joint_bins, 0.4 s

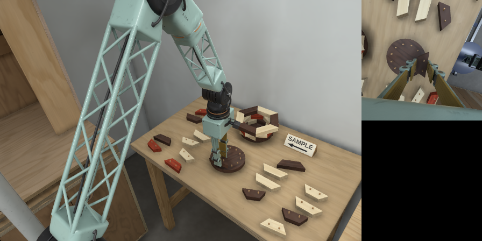R joints -7 35 119 -1 26 88, 682 73 84, -1 -1 -100, -99 -16 1, 37. Torso joints 155. Base. Camera 44 -459 927, 52 62 -60, 70 -71 -13

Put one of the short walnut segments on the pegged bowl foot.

128 133 129 128 122 128 40 128 128 128 128
